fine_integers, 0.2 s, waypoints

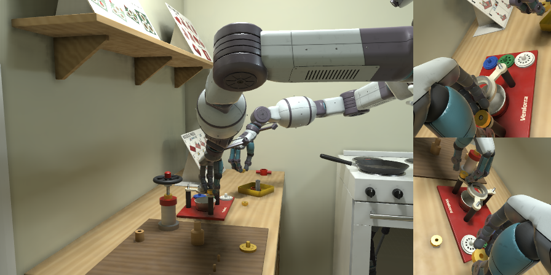R 685 -349 144, 0 0 -100, 61 79 0, 17, tips 21 38 153, 33 77 154, 9 75 154. L 728 -77 114, -1 0 -100, -74 67 1, 32, tips 21 -31 153, 33 -84 155, 9 -84 154. Base. Camera 282 1089 457, 37 -92 -12, -93 -37 -1
68504,-34939,14372,10093,29743,24,1712,2098,3830,15326,3335,7656,15409,935,7509,15395,72812,-7735,11351,12722,-28617,-120,3234,2131,-3119,15266,3324,-8407,15452,926,-8379,15403,0,0,0

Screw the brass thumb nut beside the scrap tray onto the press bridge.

68541,-34932,14443,10092,29735,25,240,2298,5130,14926,3264,6929,15158,835,7009,15195,72927,-7734,11451,16523,-26733,-152,3253,2144,-3125,15267,3307,-8491,15387,926,-8400,15411,16,-2,1
